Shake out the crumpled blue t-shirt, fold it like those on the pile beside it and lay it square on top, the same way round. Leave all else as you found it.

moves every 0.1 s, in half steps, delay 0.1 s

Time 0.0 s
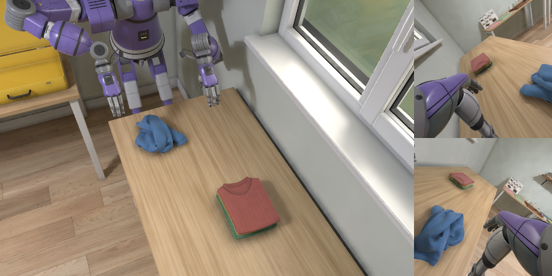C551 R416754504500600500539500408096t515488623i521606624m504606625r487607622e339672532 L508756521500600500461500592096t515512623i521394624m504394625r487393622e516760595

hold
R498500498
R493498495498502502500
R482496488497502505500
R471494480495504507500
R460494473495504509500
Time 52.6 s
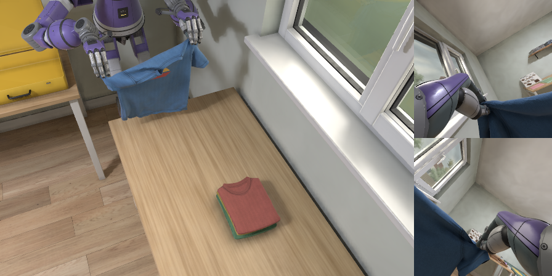C551 R415708494529567431526425439000t513548623i522547624m503553627r487547621e328721567 L493695527525565429462574555000t516462625i521448626m507450625r488453622e492738623

R479440553 L475440552e511472490
R479442553 L475442552
R484460543 L482460543
R491482523 L491480523
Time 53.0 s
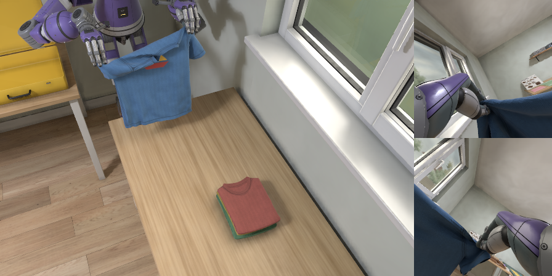C551 R412698503530565431525424440000t513548623i522547624m503554628r487547621e324716568 L489685536525564428463575554000t516462625i521448626m507450625r488453622e493733622

R497492508
L500500500
hold
L498500500
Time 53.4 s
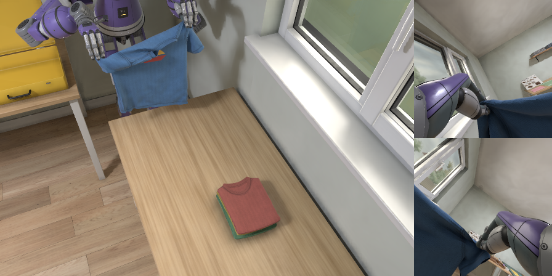C551 R411695506530566431525425439000t513548623i522547624m503554628r487547621e323715568 L488683539525565428462575554000t516462625i521448626m507450625r488453622e494732621

hold
hold
hold
hold
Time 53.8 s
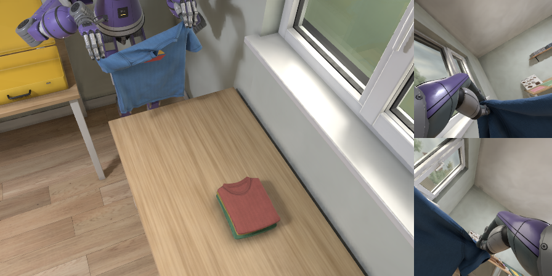C551 R410695506530566431525425439000t513548623i522547624m503554628r487547621e323715568 L488683539525565428462575554000t516462625i521448626m507450625r488453622e494732621

hold
hold
hold
hold
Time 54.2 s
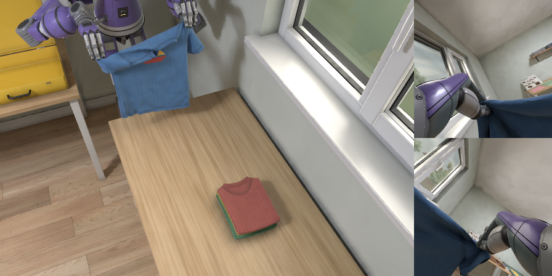C551 R411695506530566431525425439000t513548623i522547624m503554628r487547621e323715568 L488683539525565428462575554000t516462625i521448626m507450625r488453622e494732621

hold
hold
hold
hold
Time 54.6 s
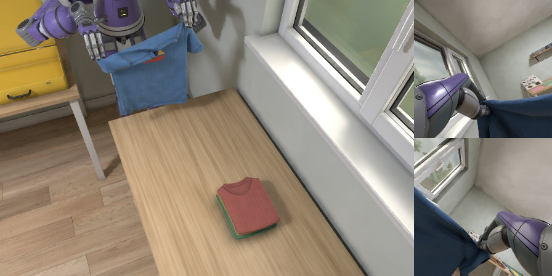C551 R411695506530566431525425439000t513548623i522547624m503554628r487547621e323715568 L488683539525565428462575554000t516462625i521448626m507450625r488453622e494732621

hold
hold
hold
hold
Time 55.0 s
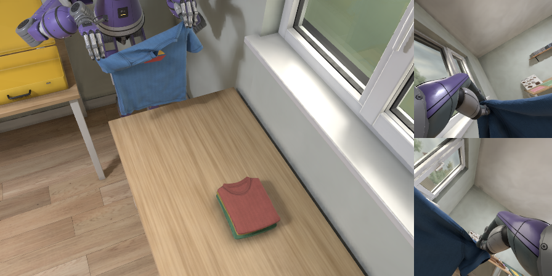C551 R411695506530566431525425439000t513548623i522547624m503554628r487547621e323715568 L488683539525565428462575554000t516462625i521448626m507450625r488453622e494732621

hold
hold
hold
hold
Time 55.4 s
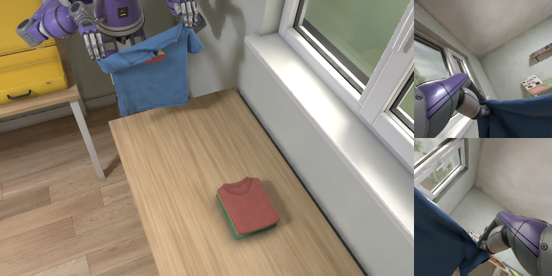C551 R411695506530566431525425439000t513548623i522547624m503554628r487547621e323715568 L488683539525565428462575554000t516462625i521448626m507450625r488453622e494732621

hold
hold
hold
hold
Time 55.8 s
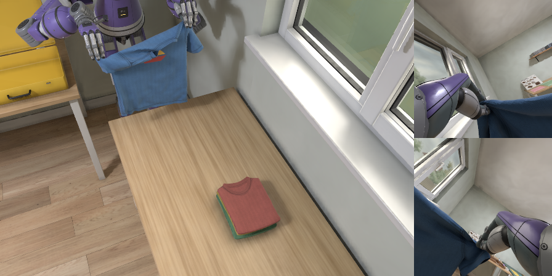C551 R411695506530566431525425439000t513548623i522547624m503554628r487547621e323715568 L488683539525565428462575554000t516462625i521448626m507450625r488453622e494732621

hold
hold
hold
hold
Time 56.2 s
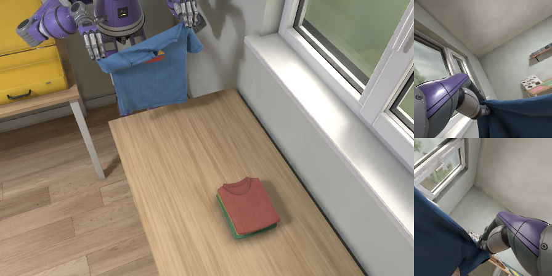C551 R411695506530566431525425439000t513548623i522547624m503554628r487547621e323715568 L488683539525565428462575554000t516462625i521448626m507450625r488453622e494732621

hold
hold
hold
hold
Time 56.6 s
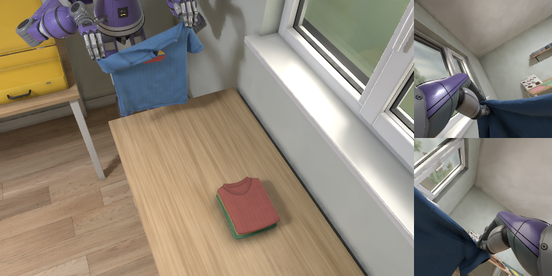C551 R411695506530566431525425439000t513548623i522547624m503554628r487547621e323715568 L488683539525565428462575554000t516462625i521448626m507450625r488453622e494732621

hold
hold
hold
hold
